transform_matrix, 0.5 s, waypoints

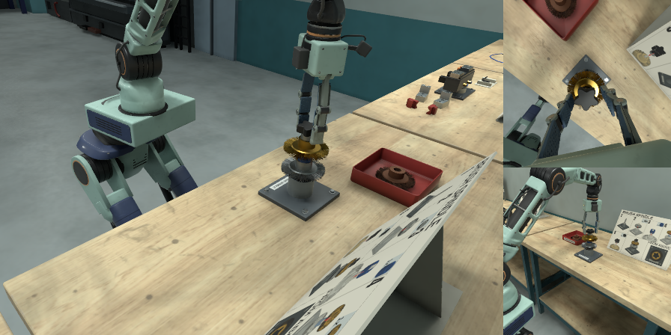R 610 -55 180, 0 0 -100, 76 -65 0, 63. Base. Camera 884 -724 497, -45 73 -51, 83 55 6
matrix: 0.650 0.760 0.004 0.610 0.760 -0.650 0.000 -0.055 0.003 0.003 -1.000 0.180; gripper: 0.063
base: 0.000 0.000 0.000

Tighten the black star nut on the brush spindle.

matrix: -0.334 0.942 0.004 0.610 0.942 0.334 0.003 -0.055 0.002 0.005 -1.000 0.179; gripper: 0.062
